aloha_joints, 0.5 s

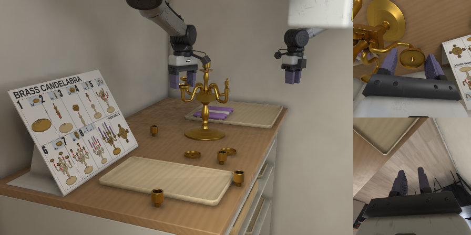R joints 68 66 -109 131 56 -68 78, 315 -289 1049, 0 0 -100, -8 -100 0, 28. L joints 83 42 -113 108 75 -65 -113, 459 199 1071, 0 0 -100, 7 100 0, 63. Torso joints 579. Base. Camera -547 1145 1321, 71 -65 -26, -67 -74 1
[1.444, 0.737, -1.976, 1.889, 1.307, -1.139, -1.980, 0.67, 1.193, 1.150, -1.905, 2.278, 0.973, -1.183, 1.355, 0.30, 0.579, 0.000, 0.000, 0.000]

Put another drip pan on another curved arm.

[1.398, 0.798, -2.010, 2.137, 1.138, -1.176, -1.756, 0.72, 1.193, 1.150, -1.904, 2.278, 0.973, -1.183, 1.355, 0.30, 0.579, 0.000, 0.000, 0.000]
